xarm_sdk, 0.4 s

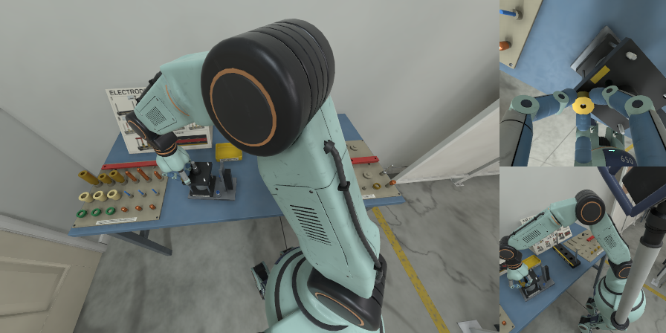R 428 269 1009, 0 1 -100, -25 -97 -1, 18, tips 0 -16 146, 15 8 146, -15 10 146. Base. Head -24 54. Camera 39 180 1520, 53 -24 -81, -41 -91 0
arm.set_servo_cartesian([428.2, 268.6, 1008.5, -179.6, 0.3, -14.5])
arm.set_gripper_position(108)
arm.move_thumb(0.0, -16.2, 146.0)
arm.move_index(14.8, 8.5, 145.9)
arm.move_middle(-15.1, 9.6, 146.0)
base.move(0.0, 0.0, 0.0)
head.move(-24.0, 54.3)

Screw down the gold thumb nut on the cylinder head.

arm.set_servo_cartesian([428.1, 268.6, 1009.5, -180.0, 0.3, -17.1])
arm.set_gripper_position(105)
arm.move_thumb(0.0, -17.9, 146.1)
arm.move_index(15.9, 9.0, 146.5)
arm.move_middle(-15.8, 10.0, 146.1)
